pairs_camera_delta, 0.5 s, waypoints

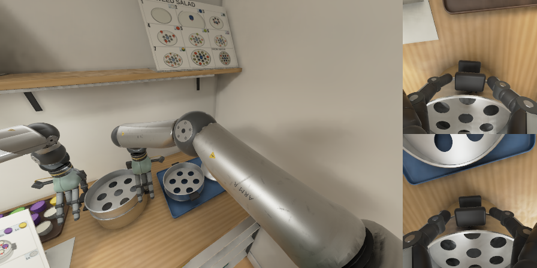R -257 222 635, -1 86 51, 33 48 -81, 60, tips 0 -40 145, 23 102 129, 0 38 147, -23 102 129. L -500 262 562, 0 86 52, -32 -49 81, 54, tips 0 37 145, 23 -103 129, 0 -35 146, -23 -103 129. Base. Head -18 31. Camera 643, 0 -86 -51

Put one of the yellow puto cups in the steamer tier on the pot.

R: position x=+6 y=-29 z=-16 rotation rx=+0.5 ry=+0.0 rz=-0.1 grip=+5 thumb thumb_x=+0 thumb_y=-3 thumb_z=+0 index index_x=+0 index_y=+0 index_z=+1 middle middle_x=+0 middle_y=+3 middle_z=+0 ring ring_x=+0 ring_y=+0 ring_z=+1 | L: position x=-22 y=-27 z=-21 rotation rx=-1.4 ry=-6.2 rz=-4.7 grip=+4 thumb thumb_x=+0 thumb_y=+2 thumb_z=+0 index index_x=+0 index_y=+1 index_z=+0 middle middle_x=+0 middle_y=-2 middle_z=+0 ring ring_x=+0 ring_y=+1 ring_z=+0 | base forward=+0 left=+0 turn_left=+0.0
